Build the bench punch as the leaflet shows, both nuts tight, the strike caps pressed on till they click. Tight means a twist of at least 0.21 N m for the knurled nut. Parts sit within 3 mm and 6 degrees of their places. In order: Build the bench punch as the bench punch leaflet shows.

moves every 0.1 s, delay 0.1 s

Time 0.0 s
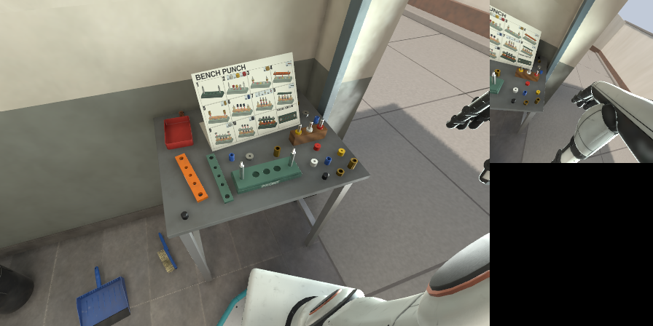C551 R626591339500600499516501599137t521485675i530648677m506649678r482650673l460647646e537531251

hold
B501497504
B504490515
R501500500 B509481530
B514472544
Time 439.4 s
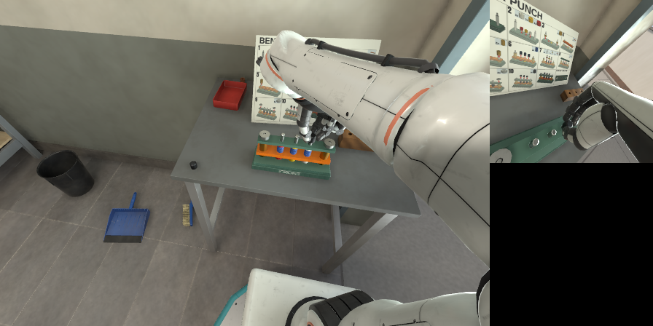C549 R547611376503600500585498552010t521549676i534580678m509581678r486561579l468560572e545531257

Rt503531488i496484494m499485493
R500497500t504534486i496482492m500483491
hold
hold
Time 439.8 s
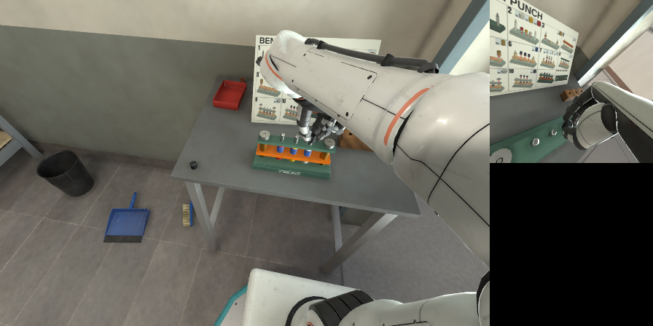C549 R547611376503600500585498552010t521549676i534580678m508581678r486561579l468560572e545531257

Ri496482493
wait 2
Rt502518494i498491497m499491496
Rt500499500i500500499m500499500
Ri500501500m500501500
Rt500499500i500501500m501502500
R500498499t500499500i500502500
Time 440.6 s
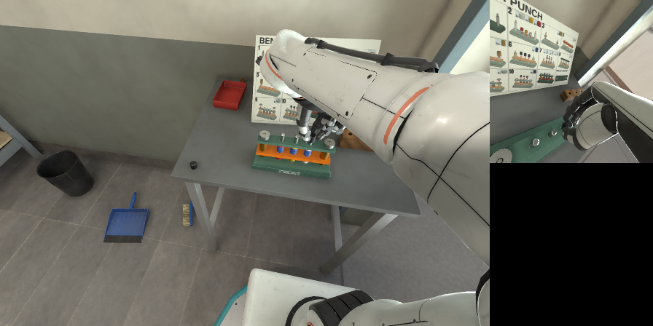C549 R547611376503600500585498552014t521547676i534582678m509583678r486561579l468560572e545531257

Rt500498499i500502499m500502499
Rt500492500i500509499m500508499r500498505l501498504
Rt500494500i499509500m500510499l500499505
Rt500497500i499507500m500507500r500497510l501498505
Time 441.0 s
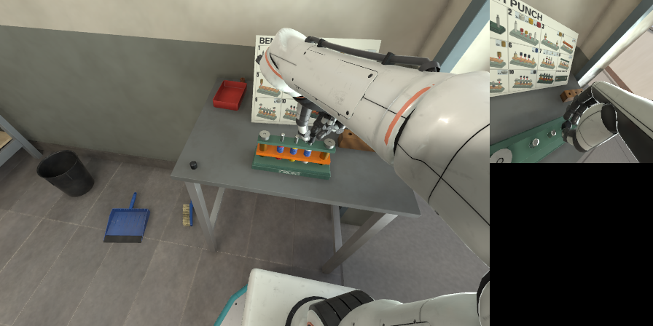C549 R547610376502600500585498552025t521542676i534588677m509588677r486560581l469558574e545531257

Ri500502500m500501500r500499506l502497505
Rt500501500r500500505l502497505
Rr500500503l500500503
Rr500500503l500500503
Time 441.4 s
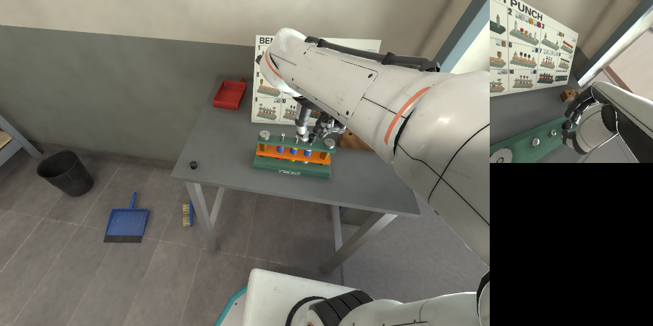C549 R547611376502600500585498552030t521541676i534592678m509592677r486558589l470555580e545531257

Rm500500501r500500503l500500503
Rr500499502
Rr500499502
Rl501500501
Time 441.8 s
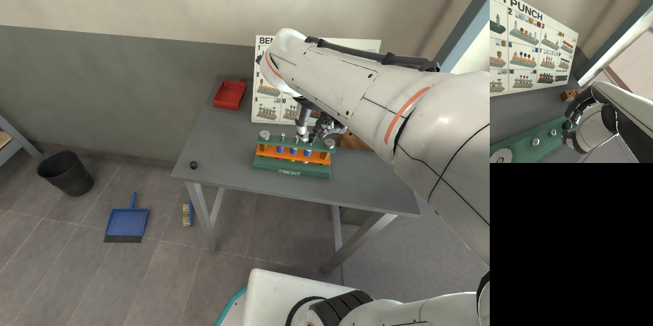C549 R547611376502600500585498552029t521541676i534592678m509592678r486557593l469555584e545531257

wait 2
R501489499
R503480500500499500500
R512477504500495500500
R523481509501491500500
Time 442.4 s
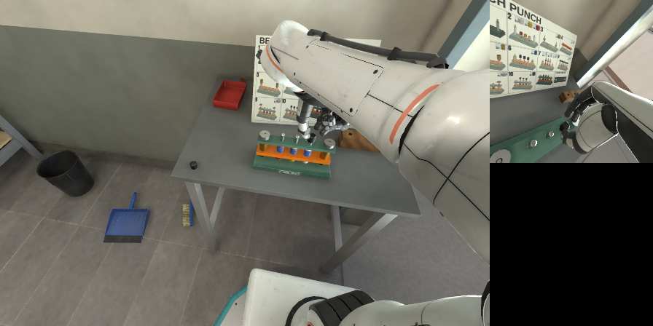C549 R548606376503600501585498553029t521542676i534592678m509592678r486557594l470555585e546531256

R534488512501488499500
R539495514502486499500
R541499515502485499500
R542499515502484499500
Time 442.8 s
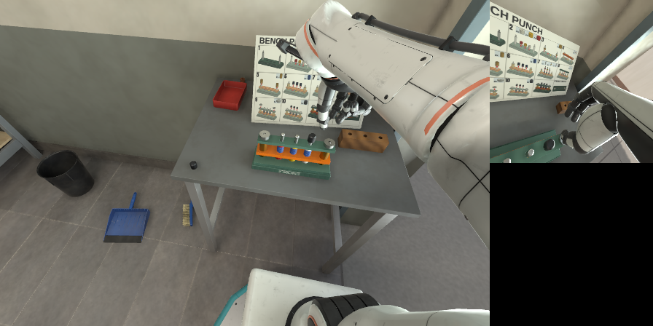C549 R560601382503600501575497567029t521542676i534592678m509592678r486557594l470555585e545531253

R541500515503485499500
R541501515504485499500
R541504514504485498500
R541506514504485498500
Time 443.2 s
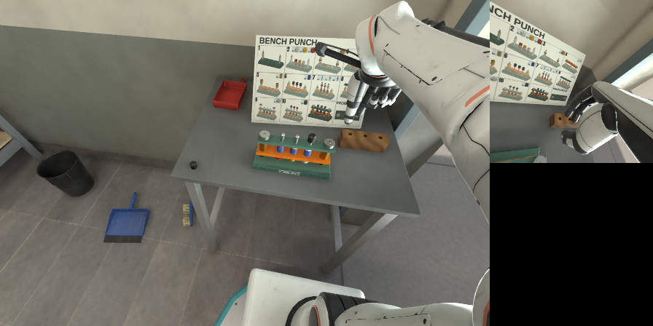C549 R578602389502600503556496582029t521542676i534592678m509592678r486557594l470555585e543531255

R540509514504486499500
R541509514504486499500
R540509513504486498500
R539509512504487498500
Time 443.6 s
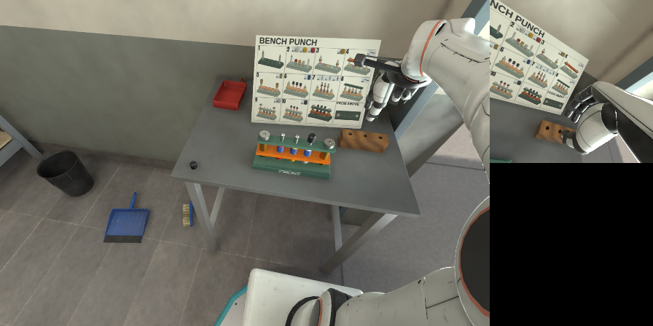C549 R597605397503600508533492594029t521542676i534592678m509592678r486557594l470555585e546531267

R537511515504488499500
R535514519503489499500
R528519525502492499500
R519521531
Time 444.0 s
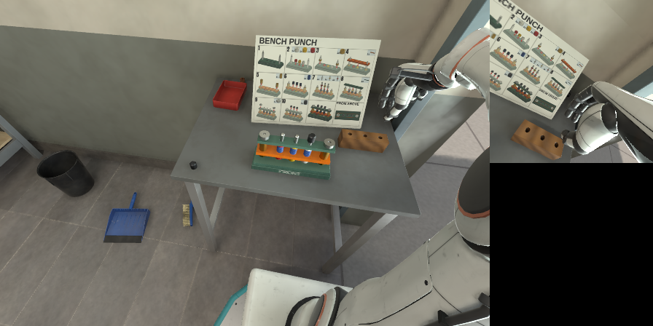C549 R611610403502599511517488598029t521542676i534592678m509592678r486557594l470555585e553532276

R513520530
R509517525
R506512517
R502508511
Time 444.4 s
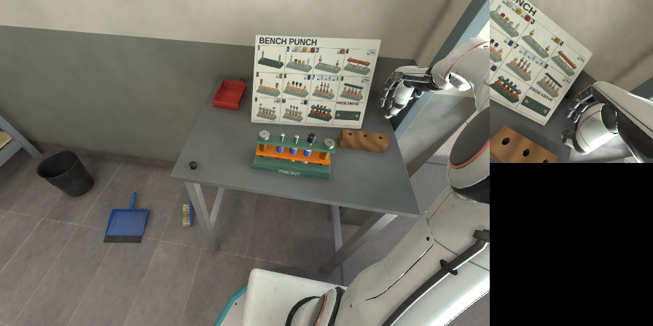C550 R618618416502599511514488598029t521542676i534592678m509592678r486557594l470555585e561537289

R500503506
hold
hold
hold
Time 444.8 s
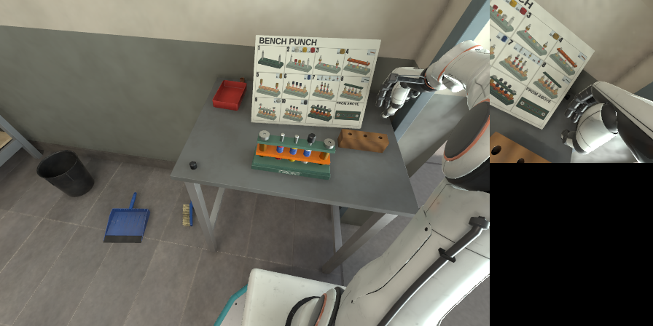C550 R619621419502599512515488598029t521542676i534592678m509592678r486557594l470555585e563538292

hold
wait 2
R499499498
hold
hold
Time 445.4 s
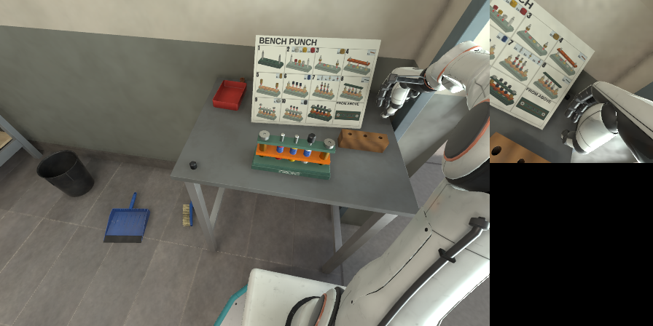C550 R618621419502599513515487598029t521542676i534592678m509592678r486557594l470555585e563538292

hold
R501502506
R503505513
R504510520
